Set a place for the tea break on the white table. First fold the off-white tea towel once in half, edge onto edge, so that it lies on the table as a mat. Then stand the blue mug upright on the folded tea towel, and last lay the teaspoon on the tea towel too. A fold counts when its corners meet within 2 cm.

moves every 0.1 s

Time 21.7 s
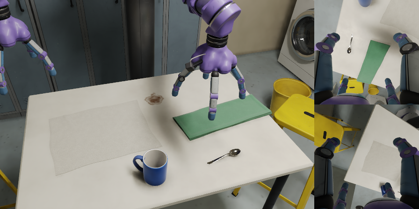C539 R389621448500600500600500493195t500390679i609500679m500609679r391500679 L545636436500600500400500506195t500610679i610500679m500390679r390500679

Rt500501500i499500500m500499500r501500500 Lt500499500i499500500m500501500r501500500
R504505505501501497500t500505500i495500500m500495500r505500500 L503502501500502501500t500488500i488500500m500512500r512500500
R511512513502503492500 L508506503500506502500i488500500m500512500r512500500
R518509513501504488500t500504500i496500500m500496500r504500500 L513512506499510503500t500490500i489500500m500511500r511500500
R524498506498503487500t500503500i496500500m500496500r504500500 L515516509498514505500t500494500i489500500m500511500r511500500
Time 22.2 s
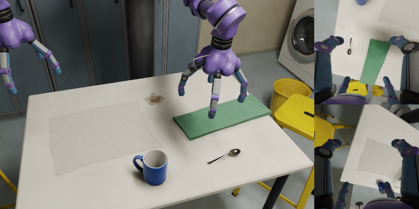C539 R395624452512599501599488489188t500396679i604500679m500604679r396500679 L548639438496600499402497517174t500597679i597500679m500403679r403500679

R525497504498503488500t500503500i496500500m500496500r504500500 L517518511498517505500t500495500i489500500m500511500r511500500
R523508510501502489500t500503500 L519518512497518505500t500495500i489500500m500511500r511500500
R516523517504502492500t500501500i501500500m500501500r499500500 L517517513497517505500t500494500i489500500m500511500r511500500
R510534524507502495500t500508502i487500503m500487503r513500503 L517516514497516504500t500492500i489500500m500511500r511500500
R506540529509501497500t500502501i495500501m500495501r505500501 L517515514497516503500t500492500i489500500m500511500r511500500
